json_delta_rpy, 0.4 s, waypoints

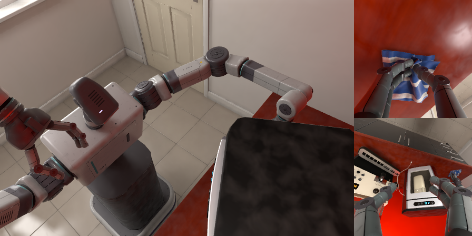R 339 -160 1362, 47 17 -87, -34 94 0, 69, tips 0 -44 146, 12 43 146, -12 43 147. L 623 466 932, -4 -3 -100, -86 -51 4, 0, tips 0 8 147, 12 -7 148, -12 -9 148. Camera 763 -191 1868, -46 42 -78, 75 65 -9

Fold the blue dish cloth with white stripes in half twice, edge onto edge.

{"right": {"position": {"x": 0.5, "y": 0.3, "z": -0.1}, "thumb": {"thumb_x": 0.0, "thumb_y": -0.2, "thumb_z": 0.0}, "index": {"index_x": 0.0, "index_y": -0.1, "index_z": 0.0}, "middle": {"middle_x": 0.0, "middle_y": 0.3, "middle_z": 0.0}}, "left": {"position": {"x": -1.3, "y": -0.7, "z": 18.8}, "rotation": {"roll": 0.0, "pitch": 0.1, "yaw": 0.0}, "thumb": {"thumb_x": 0.0, "thumb_y": -23.5, "thumb_z": -12.8}, "index": {"index_x": 0.0, "index_y": 18.0, "index_z": -8.6}, "middle": {"middle_x": 0.0, "middle_y": 19.6, "middle_z": -9.5}}}
